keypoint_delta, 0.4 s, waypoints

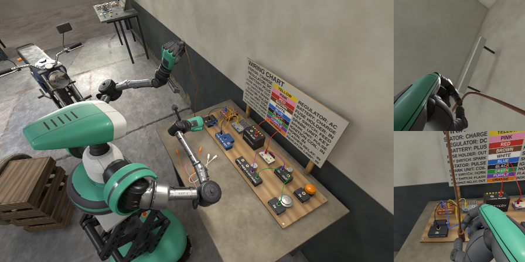R -72 790 838, -8 71 70, 98 -8 20, 3, tips 18 33 106, 18 58 108, 7 45 63, -10 42 56, -22 41 51. L -77 358 872, 72 -46 51, 4 77 64, 0, tips 18 -35 106, 19 -55 108, 6 -45 63, -10 -43 56, -22 -42 51. Base. Camera 984, -6 72 69, 100 8 0

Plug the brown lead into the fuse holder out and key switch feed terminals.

R500500501491501498510500501t500495501i499508499m500500506r500499506l501499505 L500500499500505504499497499t502483491i504518487m500501500r500501500l500500500 B500500500
